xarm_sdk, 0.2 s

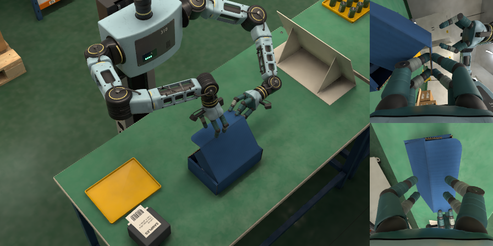R 506 -36 1047, 18 5 -98, -98 9 -17, 50, tips 18 -33 131, 19 33 131, -19 33 131, -19 -33 131. L 477 103 995, 2 -100 0, -24 -1 97, 0, tips 19 5 130, 19 -7 131, -19 -5 130, -19 7 131. Base. Camera 1265 -816 2500, -47 39 -80, 65 76 -1
right.set_servo_cartesian([506.0, -36.1, 1046.7, -170.1, 3.6, -94.5])
right.set_gripper_position(378)
right.move_thumb(18.4, -33.0, 130.7)
right.move_index(18.6, 32.9, 130.8)
right.move_middle(-18.6, 32.7, 130.7)
right.move_ring(-18.6, -32.6, 131.0)
left.set_servo_cartesian([477.2, 102.6, 994.9, 90.1, -13.6, 1.0])
left.set_gripper_position(0)
left.move_thumb(18.6, 5.2, 129.9)
left.move_index(18.6, -7.1, 131.0)
left.move_middle(-18.6, -4.9, 130.4)
left.move_ring(-18.6, 7.4, 130.8)
base.move(0.0, 0.0, 0.0)

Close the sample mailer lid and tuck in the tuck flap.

right.set_servo_cartesian([507.3, 6.7, 1031.4, -171.8, 0.5, -89.6])
right.set_gripper_position(381)
right.move_thumb(18.4, -33.2, 130.7)
right.move_index(18.6, 33.3, 130.8)
right.move_middle(-18.6, 32.9, 130.6)
right.move_ring(-18.6, -32.9, 131.0)
left.set_servo_cartesian([477.2, 102.9, 995.1, 90.1, -14.0, 1.1])
left.move_thumb(18.5, -15.9, 116.9)
left.move_index(18.6, 30.2, 101.6)
left.move_middle(-18.6, 29.0, 103.8)
left.move_ring(-18.6, -28.5, 102.8)
base.move(-0.2, 0.0, 0.0)
